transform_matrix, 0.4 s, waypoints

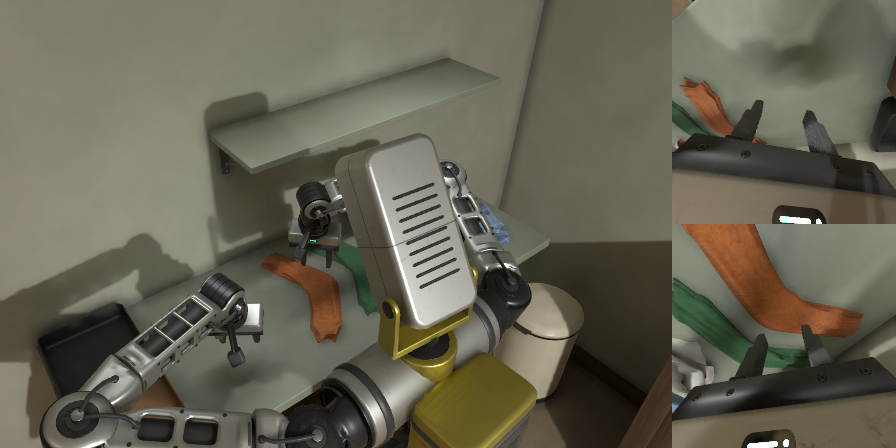R 467 -124 78, 17 -14 -97, 73 68 3, 48. L 380 140 85, 30 -25 -92, 63 78 0, 56. Base. Camera -303 468 917, 61 -52 -60, -65 -76 0
right matrix: -0.659 0.733 0.170 0.467 0.719 0.680 -0.144 -0.124 -0.221 0.028 -0.975 0.078; gripper: 0.048
left matrix: -0.716 0.630 0.302 0.380 0.579 0.777 -0.248 0.140 -0.391 -0.003 -0.920 0.085; gripper: 0.056
base: 0.000 0.000 0.000

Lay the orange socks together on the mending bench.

right matrix: -0.418 0.905 0.075 0.440 0.895 0.425 -0.137 -0.123 -0.156 0.010 -0.988 0.078
left matrix: -0.701 0.663 0.264 0.383 0.618 0.749 -0.238 0.165 -0.355 -0.004 -0.935 0.085; gripper: 0.057
